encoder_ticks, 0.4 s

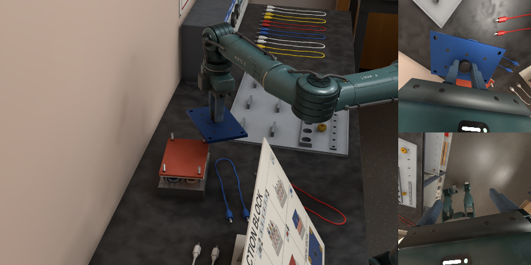R joints 107 40 -70 105 -67 115 -107, 382 -165 327, 0 0 -100, 0 -100 0, 110. L joints 90 98 -83 82 89 -97 -106, 312 636 149, 0 0 -100, -100 2 0, 28. Torso joints 404. Base. Camera -882 1143 889, 79 -31 -52, -35 -94 2
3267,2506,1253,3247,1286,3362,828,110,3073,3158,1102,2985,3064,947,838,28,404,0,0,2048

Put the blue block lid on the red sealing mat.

3266,2508,1253,3250,1285,3360,828,110,3086,3173,1082,2849,3046,959,472,18,405,0,0,2048
